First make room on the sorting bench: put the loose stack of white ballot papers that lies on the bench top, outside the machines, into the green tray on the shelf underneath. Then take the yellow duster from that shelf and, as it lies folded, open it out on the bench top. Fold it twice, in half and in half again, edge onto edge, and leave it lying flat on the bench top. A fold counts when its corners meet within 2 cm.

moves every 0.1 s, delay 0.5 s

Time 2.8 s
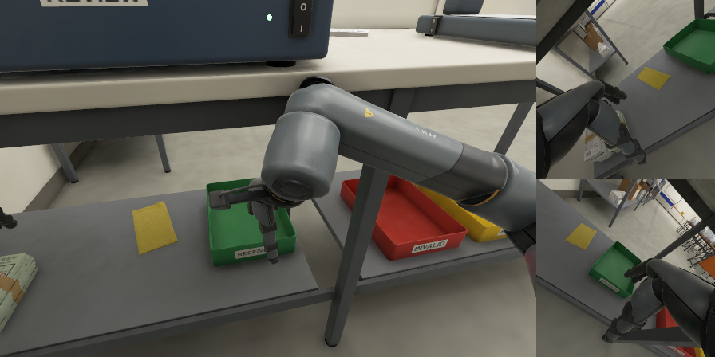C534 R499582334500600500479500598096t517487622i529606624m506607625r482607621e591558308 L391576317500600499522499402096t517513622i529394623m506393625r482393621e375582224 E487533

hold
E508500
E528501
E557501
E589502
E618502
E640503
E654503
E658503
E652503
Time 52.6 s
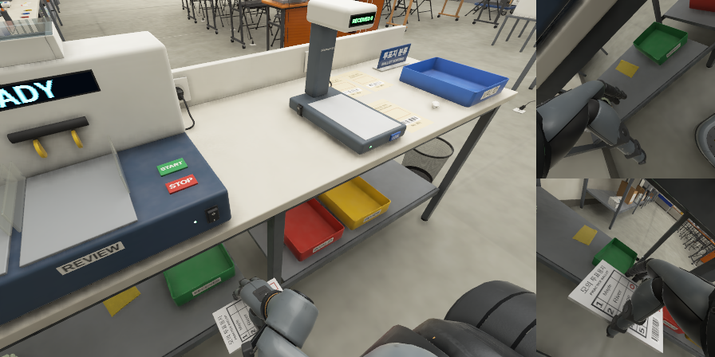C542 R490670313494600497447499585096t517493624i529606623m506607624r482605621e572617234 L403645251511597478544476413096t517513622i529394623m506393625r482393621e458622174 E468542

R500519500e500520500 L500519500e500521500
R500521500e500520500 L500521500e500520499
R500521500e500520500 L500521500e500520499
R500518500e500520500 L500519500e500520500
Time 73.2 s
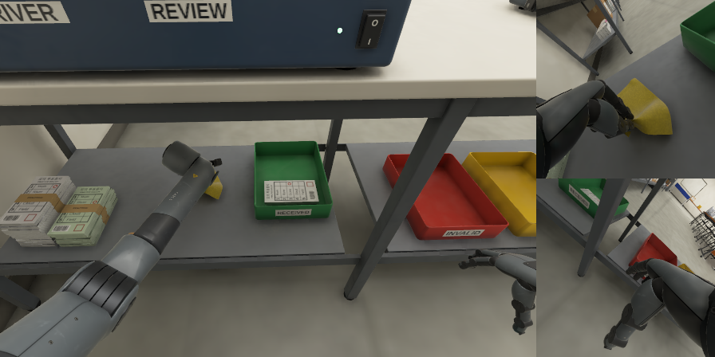C545 R615638302501600492489508599096t517480618i530613620m506614621r481614617e619557198 L442654399500600501530501405000t516464624i524449625m506450624r486457556e435604286 E498545

hold
hold
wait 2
Rt500501501i500498501m500486501r500495502
Rt500503502i499495502m500455493r503467502
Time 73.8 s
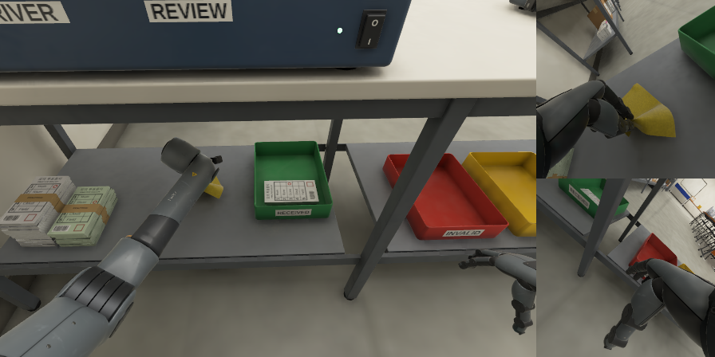C545 R615638302501600492489508599096t517480618i530613620m506614621r481614617e619557198 L443652398500600500530500404000t516464624i524449625m506450624r486457556e434604285 E498545

Rt500506503i499493503m500439473r505435481
Rt500506503i499494503m500449460r505437454
Rm500475464r502464454
Rm500492483r500490472
Rm500498493
Rm500499496r500500494
Rt500504501i499491501 L501496496501501500500
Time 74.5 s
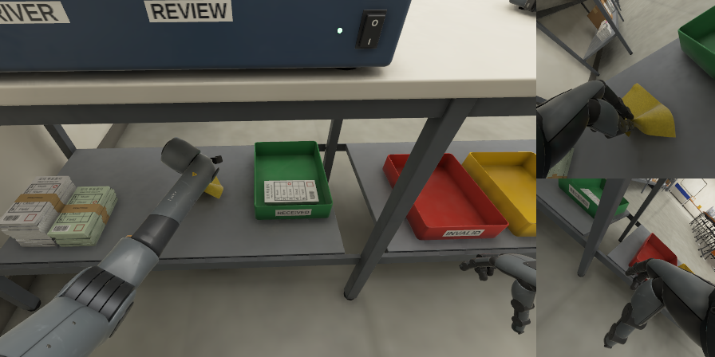C545 R615638302501600492489508599090t517483620i529609622m506570613r485576617e619557198 L443652398500600500530500404000t516464624i524449625m506450624r486457556e434604286 E498545

Rt500510502i499486502 L504485485503502501500
Rt500511502i499486501 L506476475505503501500
Rt500512501i499488500 L506473472505504501500
R500500500t500511500i499490500 L507474471505504502500
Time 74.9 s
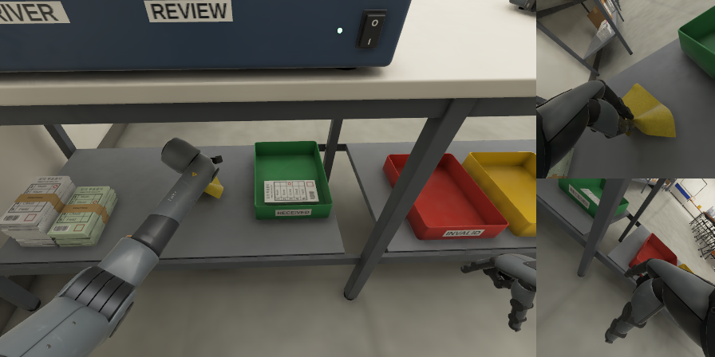C545 R615638302501600492489508599071t517487622i529605624m506544579r487540571e619557198 L443652398500600500530500404000t516464624i524449625m506450624r486457556e434604286 E498545

Rt500509500i499490500 L508476471505504502500
Rt500509500i499489500 L509479469504505501500
Rt500510500i499489500 L511483467503505501500
Rt500509500i499488500 L514489465501506501500e492510476
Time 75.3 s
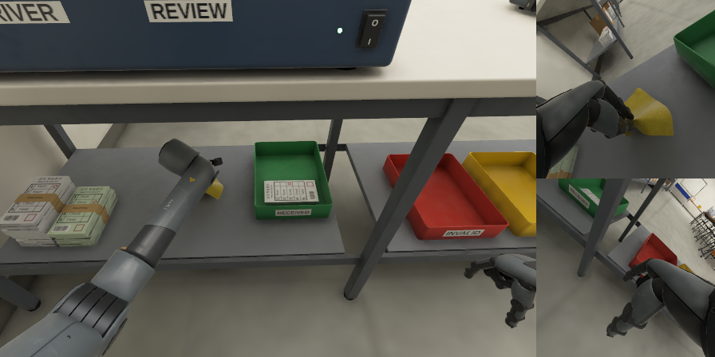C545 R615638302501600492489508599056t517496624i528592625m506544575r487540567e619557198 L445646392499600505527505404000t516464624i524449625m506450624r486457556e431609279 E498545

Rt500508500i499487500 L517494464500507500500e493509475
Rt500508500i500493500 L518496462499507500500e496509473
Rt500509499i500493499 L519497461499506500500e498508473
Rt500511499 L519498461499506500500
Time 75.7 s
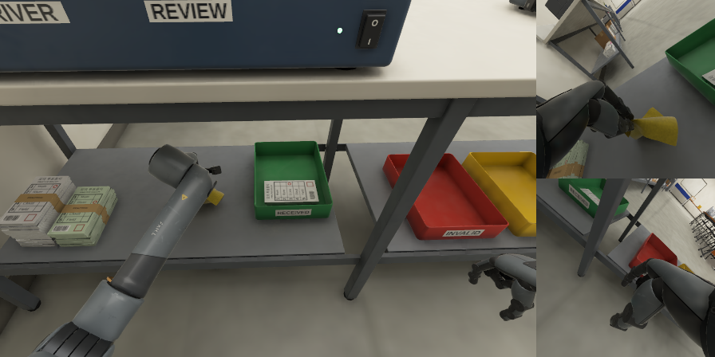C545 R615638302501600492489508599037t517508624i526579625m506544575r487540567e619557198 L448635380498599513520513403000t516464624i524449625m506450624r486457556e427616268 E498545

Rt500503499 L519499461499507500500
Rt500505499i499492498m500500498r500500499 L519498461499507500500
Rt500501500i500500501m500500499r500499500 L520498462499507500500
Rt500503501i500502501m500500501r500500501 L521498463499507500500
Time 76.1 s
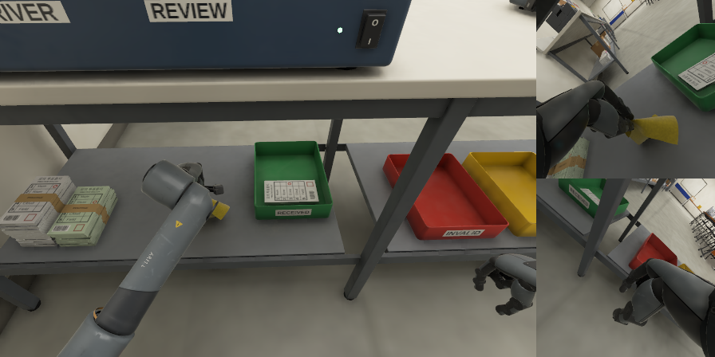C545 R615638302501600492489508599019t517518624i525564625m506544575r487540567e619557198 L455632364498599515511515402000t517464624i524449625m506450624r486457556e425620256 E498545

Rt499503501m500500501r500500501 L524498466499507500500
Rt500504500i500501500 L528498469498507500500
Rt500503500 L532498473497506500500
L535498476496506500500
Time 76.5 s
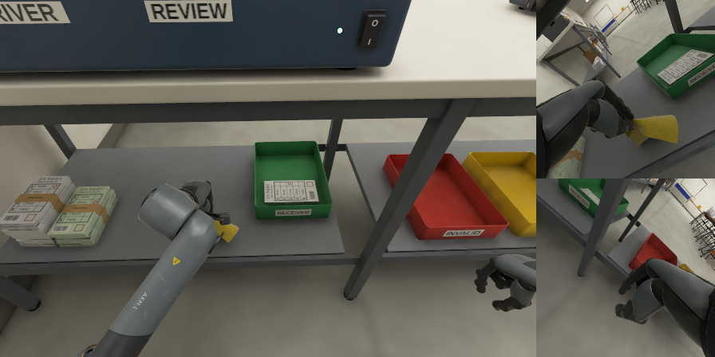C545 R615638302501600492489508599008t517527623i525559624m506544575r487540566e619557198 L463631348499599514502514401000t517464624i524449625m506450624r486457556e424623244 E498545

L536498478496506500500
L536498478496507501500
L536498478496507501500e512502508
L536498478496506500500e513502508
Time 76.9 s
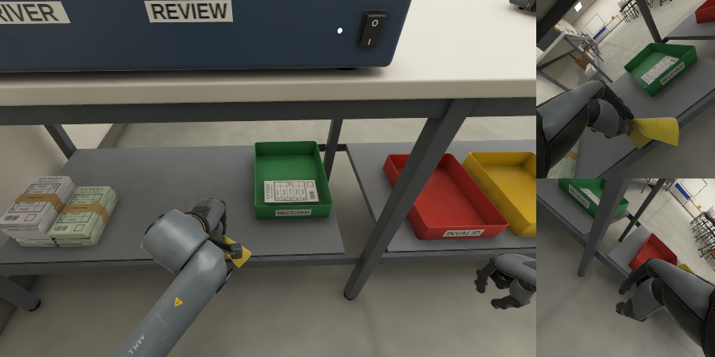C545 R615638302501600492489508599006t517530624i525561625m506544575r487540567e619557198 L473630333501599513491513401000t517464624i524449625m506450624r486457556e424624235 E498545

L537498478496506500500e510500513
L537497478496507500500e506499519
L536498477496507500500m500508496e505498522
L530499481497506500500e504497521
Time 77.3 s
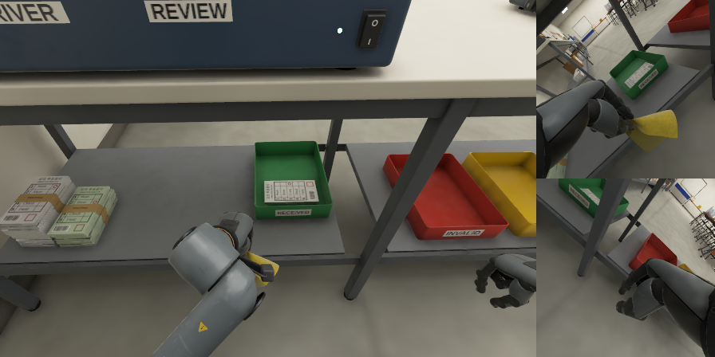C545 R615638302501600492489508599004t517532624i525561625m506544575r487540567e619557198 L488629322501600508482508402000t517464624i524449625m506450624r486457556e430625236 E498545

L516499490e502498513
L505499497499501500500e501499504
hold
hold
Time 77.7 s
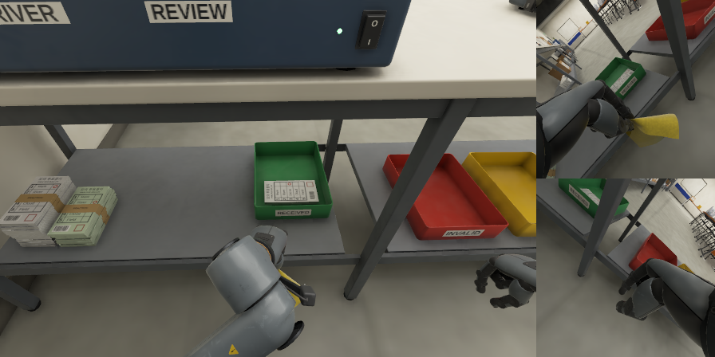C545 R615638302501600492489508599004t517532624i525561625m506544575r487540567e619557198 L504628312500600503473503404000t517464624i524449625m506450624r486457556e434625242 E498545

hold
hold
hold
hold
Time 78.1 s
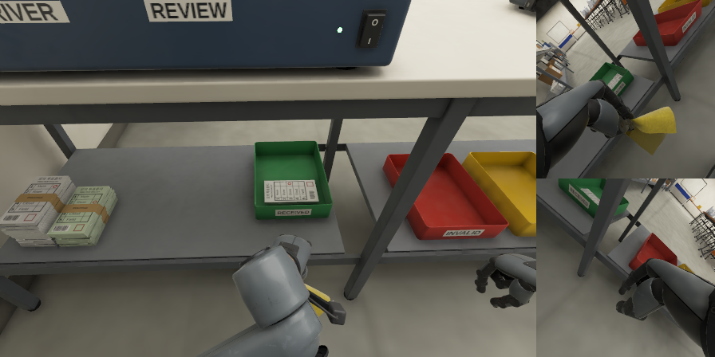C545 R615638302501600492489508599004t517532624i525561625m506544575r487540567e619557198 L512628307500600500468500405000t517464624i524449625m506450624r486457556e435625248 E498545

hold
R500497500 L499498500
R500494500e501492501 L500494500e499494500
R500490500e501488501 L500490500e499489500
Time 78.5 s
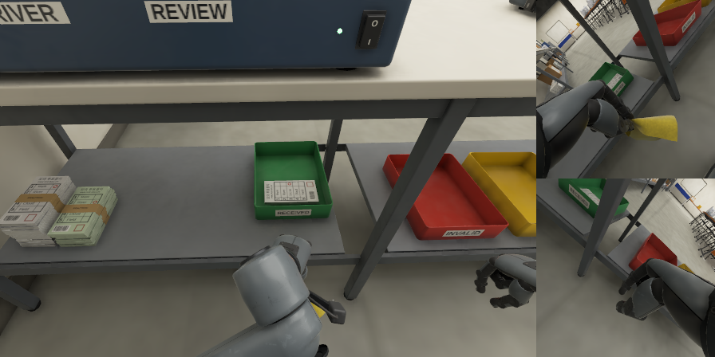C545 R615638302501600492489508599004t517532624i525561625m506544575r487540567e619557198 L512628307500600500468500405000t517464624i524449625m506450624r486457556e435625248 E498545

R500487500e500486501 L500487500e499486500
R500485500e500485500 L500485500e500484500
R500482500e500481500 L500481500e500481500
R500479500e500479500 L500478500e500479500
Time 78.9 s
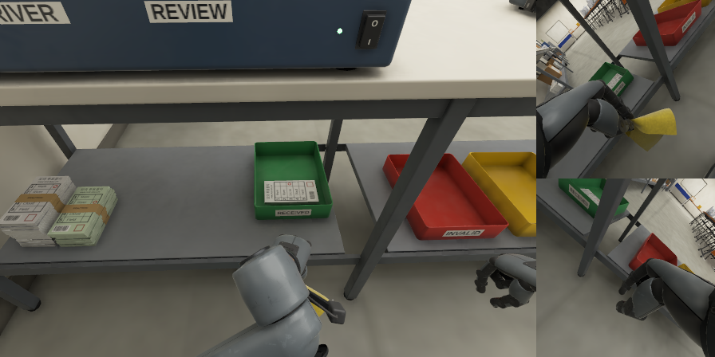C545 R615638302501600492489508599004t517532624i525561625m506544575r487540567e619557198 L512628307500600500468500405000t517464624i524449625m506450624r486457556e435625248 E498545

R500476500e500478499 L500476500e501478501
R500473500e499477498 L500473500e502478502
R500474500e500477499 L500475500e502479501
R499479500e500479500 L500479500e500480500
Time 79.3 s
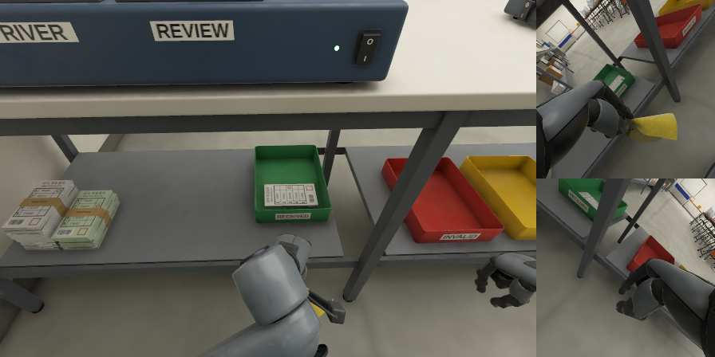C545 R615638302501600492489508599004t517532624i525561625m506544575r487540567e619557198 L512628307500600500468500405000t517464624i524449625m506450624r486457556e435625248 E498545

R499481500e500480500 L500480500e500480500
R500480500e500480500 L500480500e500480500
R500479500e500479500 L500479500e500480500
R500478500e500479500 L500479500e500480500
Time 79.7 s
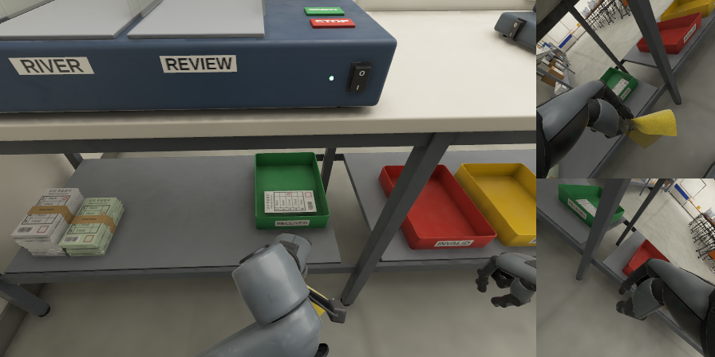C545 R615637302501600492489508599004t517532624i525561625m506544575r487540567e619557198 L512627307500600500468500405000t517464624i524449625m506450624r486457556e436625248 E498545

R500480500e500480500 L500480500e500480500
R500481500e500481500 L500481500e499480499
R500480500e500480500 L500480500e500479500
R500479500e500479500 L500479500e499479500
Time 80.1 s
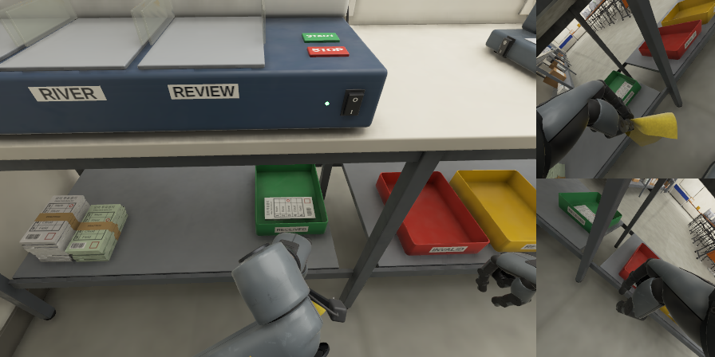C545 R615636302501600492489508599004t517532624i525561625m506544575r487540567e619556198 L512626307500600500468500405000t517464624i524449625m506450624r486457556e436625248 E498545

R500478500e500478500 L500478500e500479500
R500479500e500479500 L500479500e500479500
R500480500e500479500 L500480500e499479499
R500479500e500479500 L500479500e500479500
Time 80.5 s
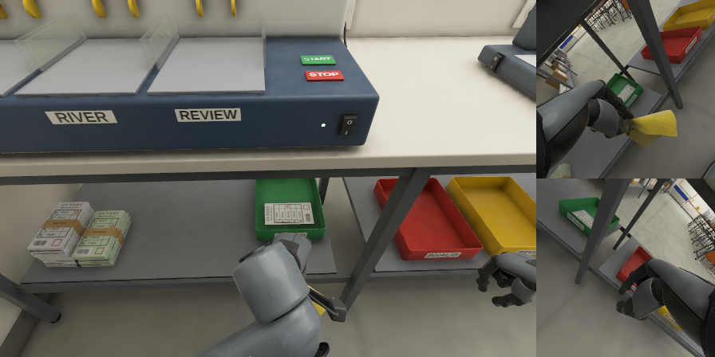C545 R615636302501600492489508599004t517532624i525561625m506544575r487540567e619556198 L512626307500600500468500405000t517464624i524449625m506450624r486457556e436625248 E498545

R500478500e500479500 L500478500e500479500
R500478500e500478500 L500477500e500479500
R500478500e500478500 L500478500e500479500
R500480500e500479500 L500480500e499479500
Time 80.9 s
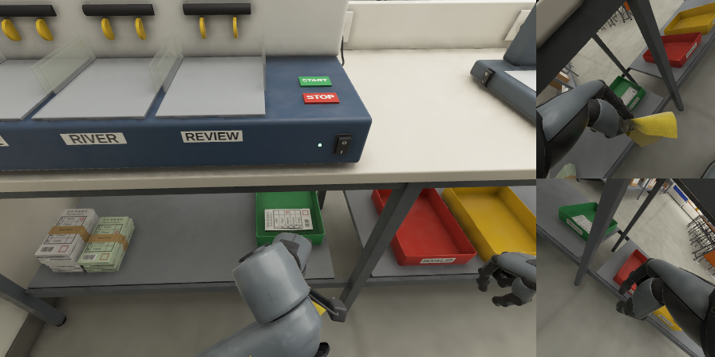C545 R615636302501600492489508599004t517532624i525561625m506544575r487540567e619556198 L512626307500600500468500405000t517464624i524449625m506450624r486457556e436625248 E498545

R500479500e500479500 L500479500e500479500
R500479500e500479500 L500479500e500479499
R499478500e500479500 L500478500e500479500
R500479500e500479500 L499480500e499479500
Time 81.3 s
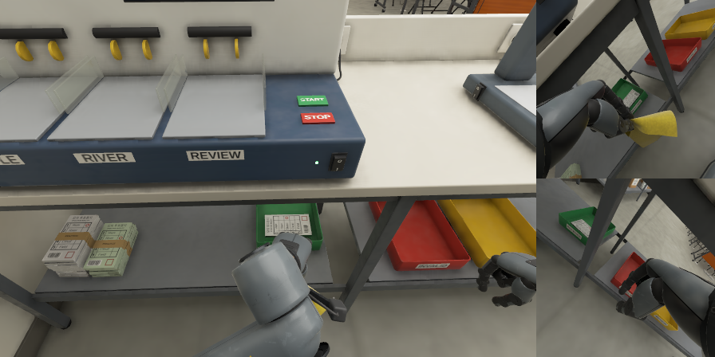C545 R615636302501600492489508599004t517532624i525561625m506544575r487540567e619556198 L512626307500600500468500405000t517464624i524449625m506450624r486457556e436625248 E498545

R500479500e500479500 L499479500e499479500
R500479500e500479500 L500479500e500479500
R500479500e500479500 L500478500e500479500
R500479500e500479500 L500479500e500479500
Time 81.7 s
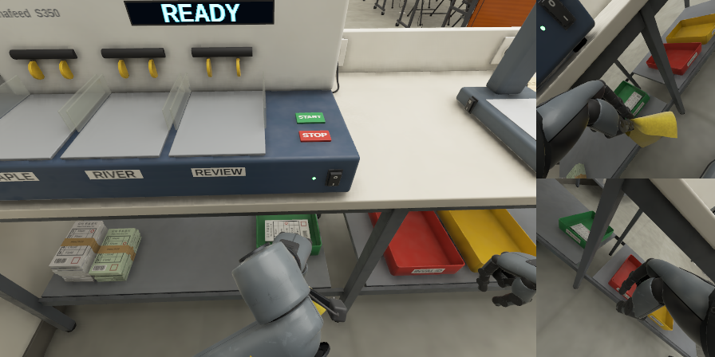C545 R615636302501600492489508599004t517532624i525561625m506544575r487540567e619556198 L512626307500600500468500405000t517464624i524449625m506450624r486457556e436625248 E498545

R500479500e500479500 L500480500e500479500
R500479500e500479500 L500479500e500479500
R500478500e500479500 L500478500e500479500
R500479500e500479500 L500479500e500479500
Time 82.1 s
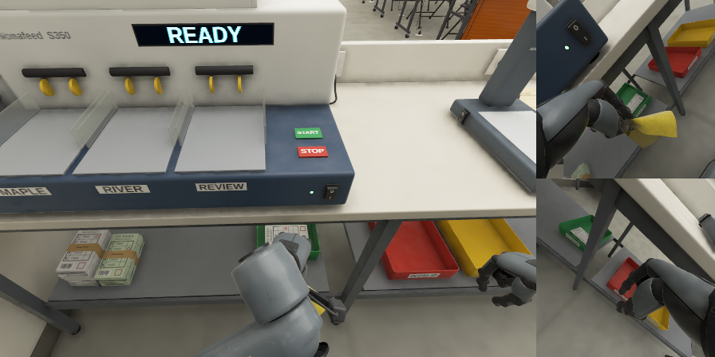C545 R615636302501600492489508599004t517532624i525561625m506544575r487540567e619556198 L512626307500600500468500405000t517464624i524449625m506450624r486457556e436625248 E498545

R499479500e500479500 L500479500e500479500
R499480500e500479500 L500480500e499479499
R500479500e500479500 L500479499e500479499
R500479500e500479500 L500479499e499479500
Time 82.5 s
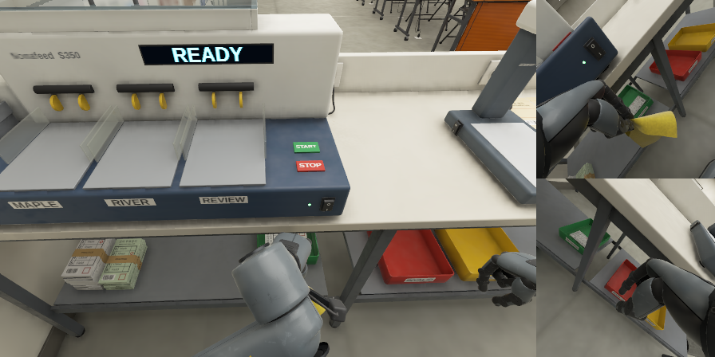C545 R615636302501600492489508599004t517532624i525561625m506544575r487540567e619556198 L512626307500600500468500405000t517464624i524449625m506450624r486457556e436625248 E498545

R500481499e500480501 L500481500e499479499
R500485500e501480502 L500484500e497479498
R500488500e501484502 L500488500e497484498
R500491500e500490500 L500492500e499490499
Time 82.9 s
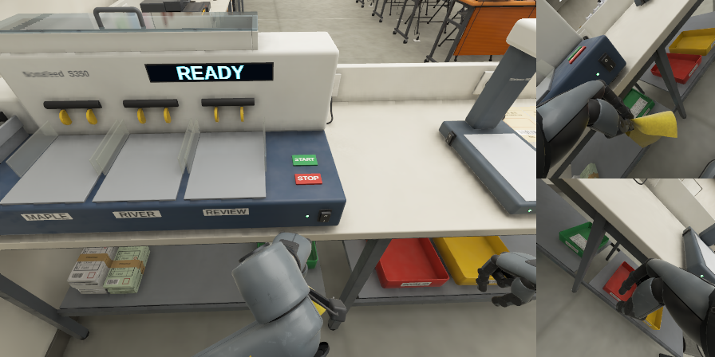C545 R615636302501600492489508599004t517532624i525561625m506544575r487540567e619557198 L512626307500600500468500405000t517464624i524449625m506450624r486457556e436625248 E498545

R500495500e500496499 L499495500e500495500
R500497500
hold
hold
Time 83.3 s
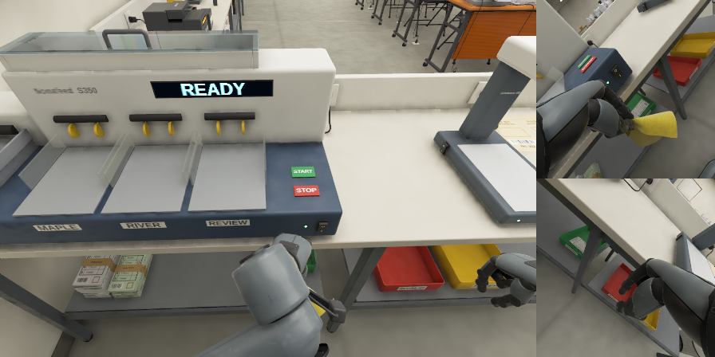C545 R615638302501600492489508599004t517532624i525561625m506544575r487540567e619557198 L512627307500600500468500405000t517464624i524449625m506450624r486457556e435625248 E498545

hold
hold
R500500500
hold
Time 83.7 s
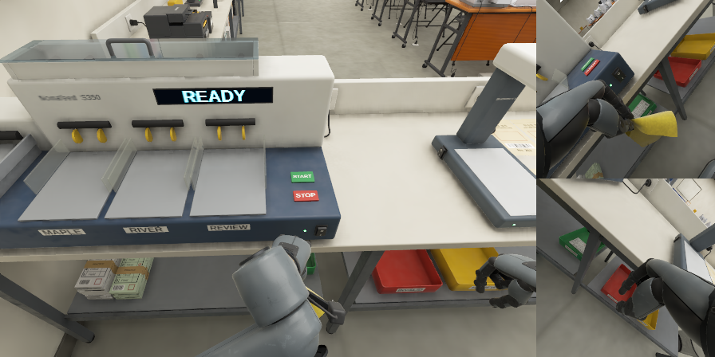C545 R615638302501600492489508599004t517532624i525561625m506544575r487540567e619557198 L512628307500600500468500405000t517464624i524449625m506450624r486457556e435625248 E498545

R500497500 L500497500
R500490500e500490500 L500490500e501491500
R500483500e500482501 L500483500e500482499
R500481500e500480501 L500481500e499480499
R500486500e500486500 L500487500e499485500
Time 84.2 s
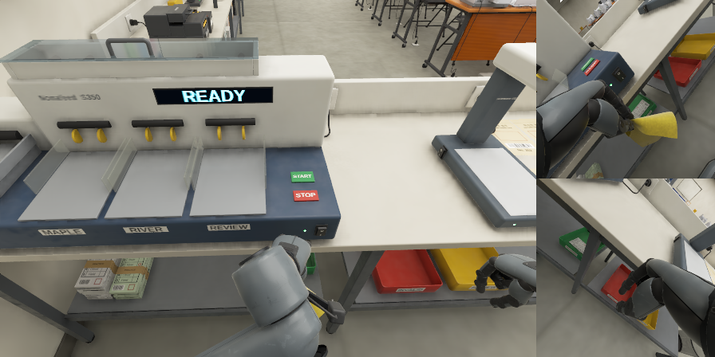C545 R615638302501600492489508599004t517532624i525561625m506544575r487540567e619557198 L512628307500600500468500405000t517464624i524449625m506450624r486457556e435625248 E498545

Re500494500 L500494500
R500499500
hold
hold
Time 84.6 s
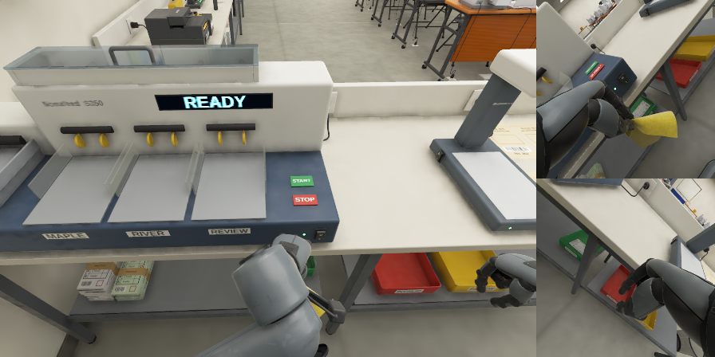C545 R615638302501600492489508599004t517532624i525561625m506544575r487540567e619558198 L512628307500600500468500405000t517464624i524449625m506450624r486457556e435626248 E498545

hold
hold
L500500500 E489504
E464515
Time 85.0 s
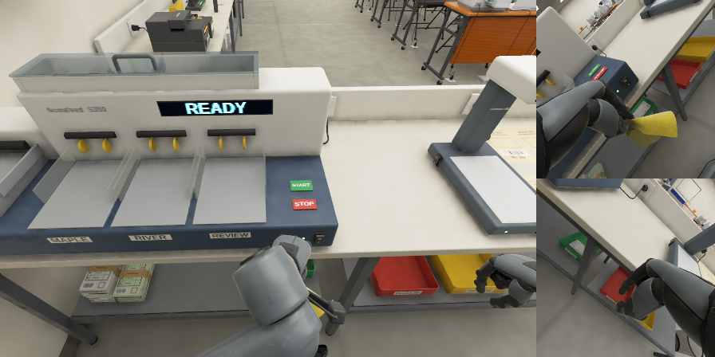C545 R615638302501600492489508599004t517532624i525561625m506544575r487540567e619557198 L512628307500600500468500405000t517464624i524449625m506450624r486457556e435625248 E498545

E434528
E412537
E411538
E433528
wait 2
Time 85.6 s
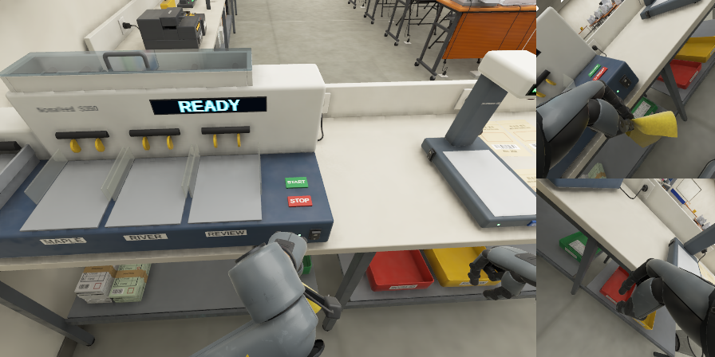C546 R611638308501600492484508598004t517532624i525561625m506544575r487540567e620557204 L508628308500600500472500404000t517464624i524449625m506450624r486457556e434624245 E495546

hold
hold
hold
hold
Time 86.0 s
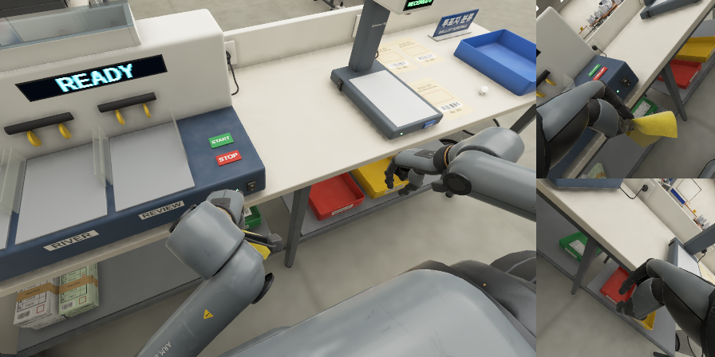C555 R577635344504600493451508587004t517532624i525561625m506544575r487540567e621554249 L480625308500600500508500400000t517464624i524449625m506450624r486457556e432621223 E475555

R500498500 L502500502
R502490502501500500500e500505494 L515500510e498497519
R505481505502500501500e499511488 L529501519e503494533
R506477507502500501500e498514487 L535501524e514494534
R506477507502500501500e497516489 L536502524e522495529
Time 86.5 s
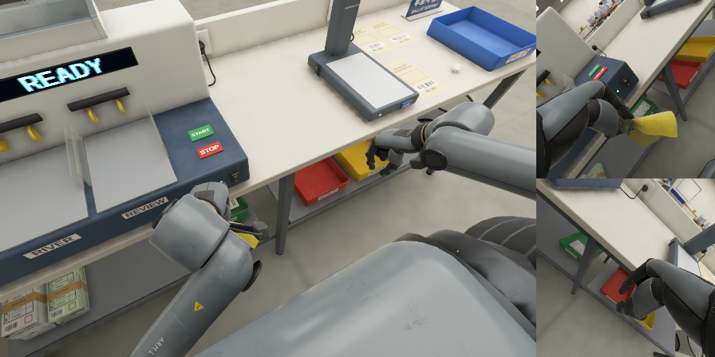C556 R571634348504600493446508584004t517532624i525561625m506544575r487540567e620553256 L476624307500600500513500401000t517464624i524449625m506450624r486457556e433621220 E472556

R505478506502500502500e497517491 L536501523e524494527
R503478507502500502500e496518494 L536501523e517490530
R501481508502500501500e496520499 L536501523e509484536
R499484510502500501500e496520503 L535502524e505480538
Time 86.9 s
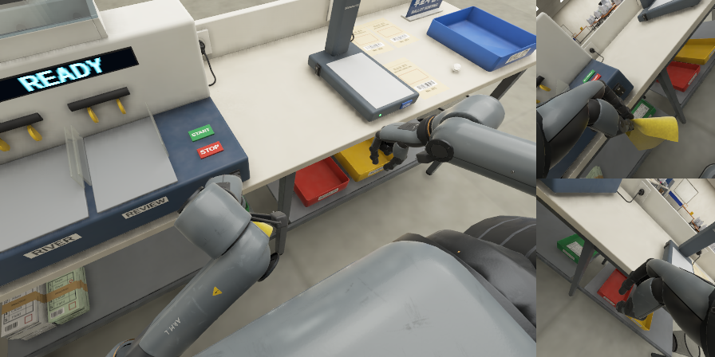C556 R572629350503600495447506584004t517532624i525561625m506544575r487540567e620555254 L484625313500600500513500401000t517464624i524449625m506450624r486457556e434619228 E472556

R496487513501498501500e496519510 L532502525e504477537
R493489514501497500500e496517516 L529502524e504475535
R489493515500496500500e498509520 L520502525e500475532
R487495516500496500500 L511503527e496475528
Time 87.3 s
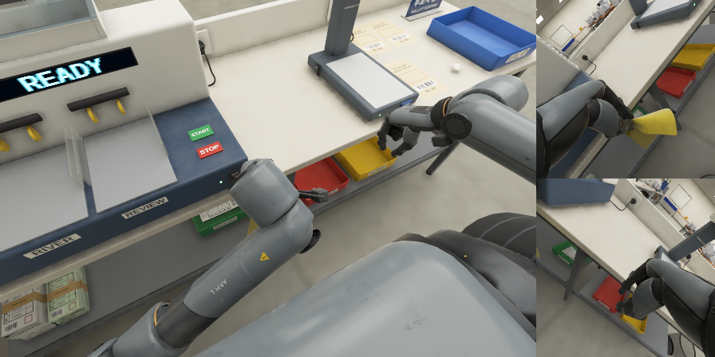C556 R574619353501600498446502584004t517532624i525561625m506544575r487540567e618563250 L500625323499600500513500401000t517464624i524449625m506450624r486457556e443616241 E472556

R484496518500496500500 L501503529e492474525
R483497519500496500500 L494503530e488474523
R484498518500496500500 L491504530500501499500e487474521
R484498518500497500500 L490504530e489473520
